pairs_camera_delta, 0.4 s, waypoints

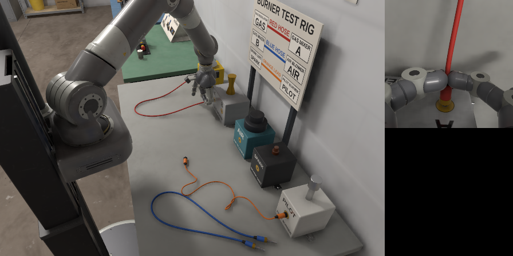R 64 -133 1324, 2 77 64, -32 -60 74, 0, tips 0 -14 159, 30 95 176, 0 8 162, -30 95 176. Base. Camera 804, -2 -77 -64

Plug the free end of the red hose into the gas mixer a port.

position x=+17 y=-4 z=+2 rotation rx=+0.2 ry=+0.2 rz=-0.6 thumb thumb_x=+0 thumb_y=+19 thumb_z=-14 index index_x=+0 index_y=+0 index_z=+0 middle middle_x=+0 middle_y=-31 middle_z=-25 ring ring_x=+0 ring_y=+0 ring_z=+0 | base forward=+0 left=+0 turn_left=+0.0
